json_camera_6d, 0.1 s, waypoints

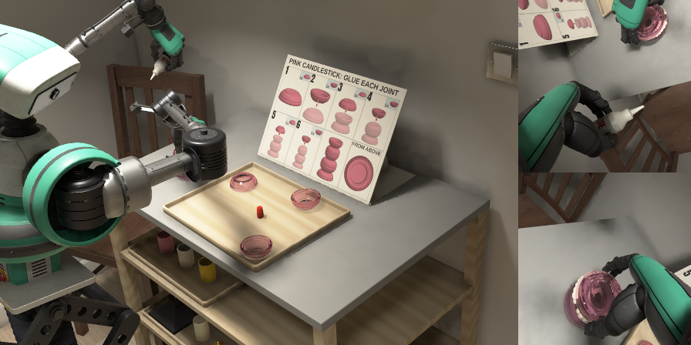R -199 -58 1974, 9 86 50, 31 -50 81, 85, tips 15 -1 124, 24 99 125, 6 99 126, -10 43 56, -22 42 51. L -274 -316 2035, -26 43 87, -85 -52 0, 26, tips 15 -24 125, 23 -65 125, 7 -64 125, -10 -43 56, -22 -42 51. Base. Camera 1821, -9 -86 -50
{"right": {"position": [-0.199, -0.058, 1.974], "rotation": [-0.948, -0.084, 0.307, 0.306, -0.500, 0.810], "gripper": 0.085, "thumb": [0.015, -0.001, 0.124], "index": [0.024, 0.099, 0.125], "middle": [0.006, 0.099, 0.126], "ring": [-0.010, 0.043, 0.056], "little": [-0.022, 0.042, 0.051]}, "left": {"position": [-0.274, -0.316, 2.035], "rotation": [-0.456, 0.738, -0.497, -0.852, -0.523, 0.005], "gripper": 0.026, "thumb": [0.015, -0.024, 0.125], "index": [0.023, -0.065, 0.125], "middle": [0.007, -0.064, 0.125], "ring": [-0.010, -0.043, 0.056], "little": [-0.022, -0.042, 0.051]}, "base": [0.000, 0.000, 0.000]}

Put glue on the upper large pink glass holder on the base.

{"right": {"position": [-0.200, -0.063, 1.972], "rotation": [-0.948, -0.072, 0.311, 0.304, -0.501, 0.810], "gripper": 0.095, "thumb": [0.015, -0.012, 0.123], "index": [0.023, 0.106, 0.124], "middle": [0.006, 0.106, 0.125], "ring": [-0.010, 0.040, 0.060], "little": [-0.022, 0.041, 0.054]}, "left": {"position": [-0.275, -0.316, 2.034], "rotation": [-0.452, 0.743, -0.494, -0.854, -0.520, 0.000], "gripper": 0.011, "thumb": [0.017, -0.043, 0.120], "index": [0.022, -0.054, 0.121], "middle": [0.006, -0.055, 0.122], "ring": [-0.010, -0.043, 0.056], "little": [-0.021, -0.041, 0.051]}, "base": [0.000, 0.000, -0.001]}
